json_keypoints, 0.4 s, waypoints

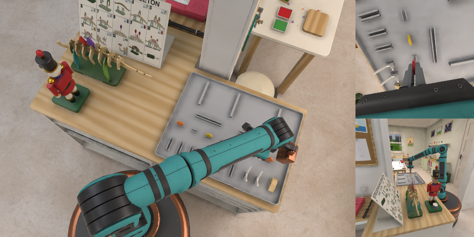R 500 -381 85, 0 0 -100, 100 0 0, 5. Base. Camera 135 -189 1146, 32 13 -94, 39 -92 1
{"arm": {"points": [499.6, -380.7, 205.5, 487.0, -380.8, 85.5, 512.3, -380.7, 85.5]}, "base": [0.0, 0.0, 0.000]}

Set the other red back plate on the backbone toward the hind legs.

{"arm": {"points": [524.3, -225.6, 271.1, 514.3, -225.7, 151.1, 534.6, -225.6, 151.1]}}
